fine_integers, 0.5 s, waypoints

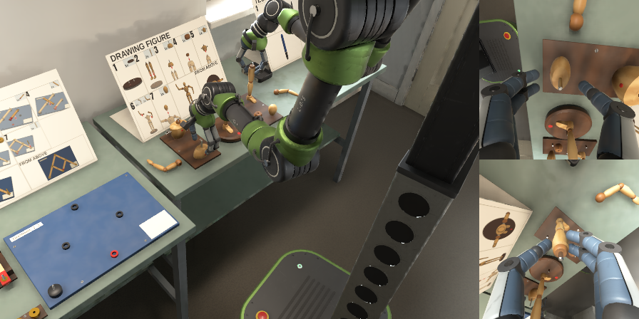R 582 -318 139, 0 0 -100, -82 -57 0, 21, tips 0 -19 145, 12 19 147, -12 19 147. L 520 30 60, -1 0 -100, 98 -18 -1, 58, tips 0 38 145, 12 -37 147, -12 -37 147. Base. Camera -132 820 990, 39 -60 -70, -81 -59 6
58166,-31804,13908,27796,-14602,-30,2088,0,-1920,14536,1152,1885,14655,-1151,1871,14685,51973,2997,6047,-24104,-20086,104,5830,0,3825,14510,1151,-3714,14666,-1152,-3715,14666,0,0,0

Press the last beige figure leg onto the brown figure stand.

58138,-31781,14448,27796,-14601,-31,129,0,-221,13881,1151,626,14299,-1152,443,14218,51985,3002,6042,-24104,-20086,103,5889,0,3834,14529,1152,-3724,14741,-1151,-3725,14741,14,-87,-6
